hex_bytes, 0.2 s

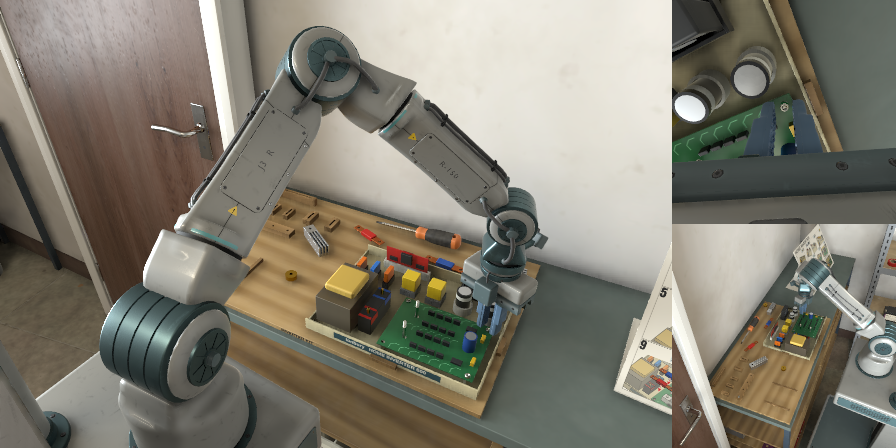R 251 654 622, 0 100 0, 65 0 -76, 16. Base. Camera 702, -1 57 82, 100 2 0

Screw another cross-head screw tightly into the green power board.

8018007FA81880C247DB7800800800
